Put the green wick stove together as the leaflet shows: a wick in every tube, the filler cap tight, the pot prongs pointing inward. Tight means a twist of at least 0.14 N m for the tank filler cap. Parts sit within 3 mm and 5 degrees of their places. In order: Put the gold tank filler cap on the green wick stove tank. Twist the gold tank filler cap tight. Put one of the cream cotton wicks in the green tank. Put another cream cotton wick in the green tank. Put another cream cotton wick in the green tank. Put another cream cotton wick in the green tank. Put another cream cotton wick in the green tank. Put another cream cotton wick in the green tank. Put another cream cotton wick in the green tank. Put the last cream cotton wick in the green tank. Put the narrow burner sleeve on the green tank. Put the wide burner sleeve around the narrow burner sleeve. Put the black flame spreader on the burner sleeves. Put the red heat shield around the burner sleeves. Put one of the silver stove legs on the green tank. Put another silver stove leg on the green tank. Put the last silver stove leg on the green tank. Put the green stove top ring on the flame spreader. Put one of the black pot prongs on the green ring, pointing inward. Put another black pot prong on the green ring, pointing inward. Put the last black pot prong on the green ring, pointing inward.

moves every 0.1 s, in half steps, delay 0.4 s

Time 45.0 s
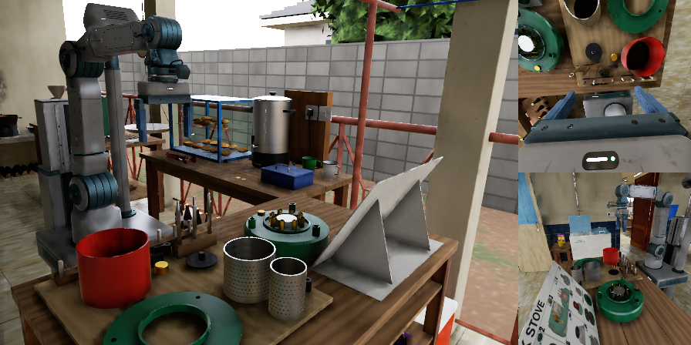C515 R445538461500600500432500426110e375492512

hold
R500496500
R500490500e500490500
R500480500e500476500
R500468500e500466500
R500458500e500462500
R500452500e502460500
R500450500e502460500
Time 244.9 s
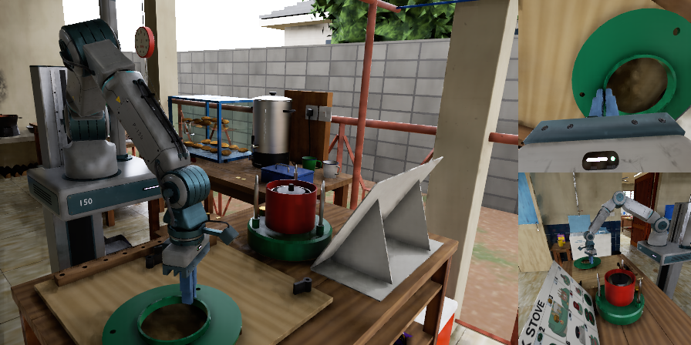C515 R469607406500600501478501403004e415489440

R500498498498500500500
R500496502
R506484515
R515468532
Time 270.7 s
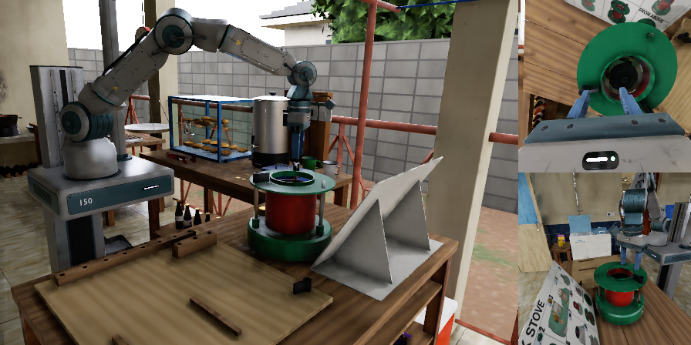C515 R528557509500600500471500404055e445473494

R499520391500522500500
R500522393500524500500
R501532399500524500500e505536455
R499544405500522500500
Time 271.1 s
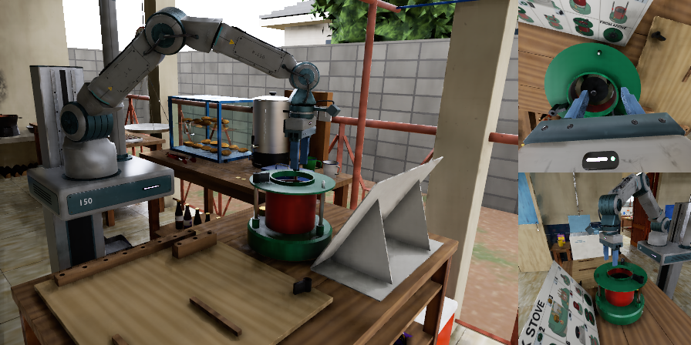C515 R527559486500600500455500411060e443475485

R498558411500522500500
R499568417498522500500
R501578427498522500500
R500586437500522498500
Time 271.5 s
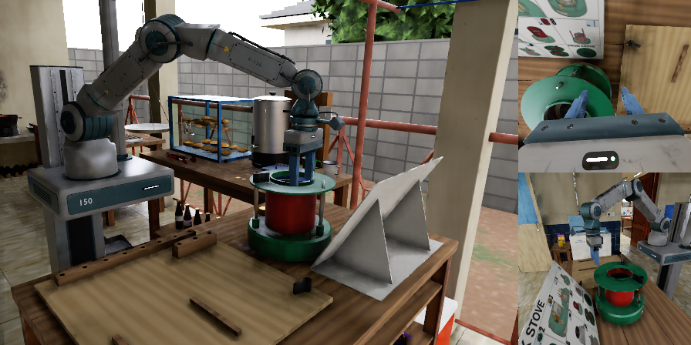C515 R527564463500600500440500420060e444481476

R499590441500522498500
R500588445500522498500
R501578451500518500500
R500564462498514500500
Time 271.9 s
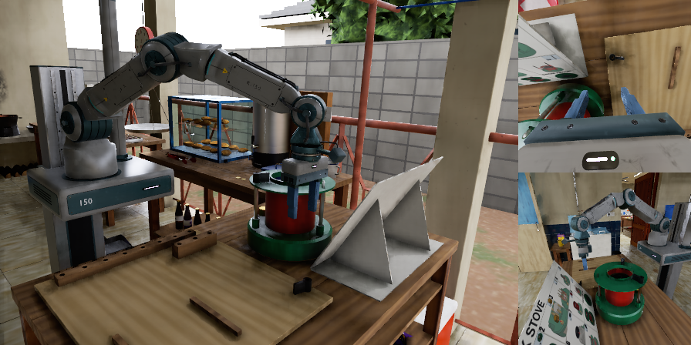C515 R527579445499600500428500431060e447493468

R501542478
R501522494
R500508500
hold
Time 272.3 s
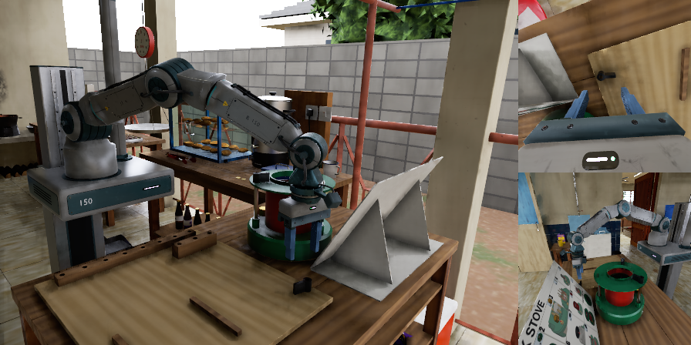C515 R527598433500600501418500443060e450507462

hold
hold
hold
R502524502
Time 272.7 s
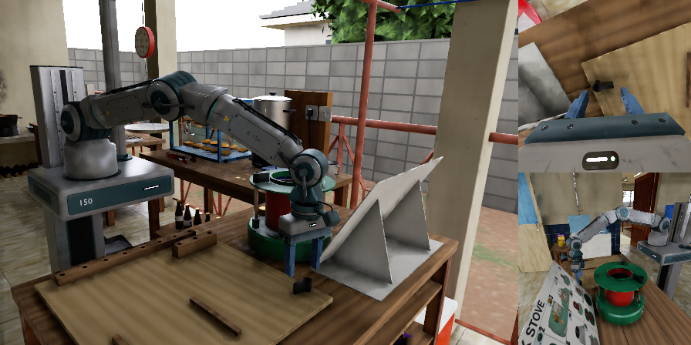C515 R527604430500600500416500446060e451512462

R504546501
R504546501500498500500
R502530500
R500514500
hold
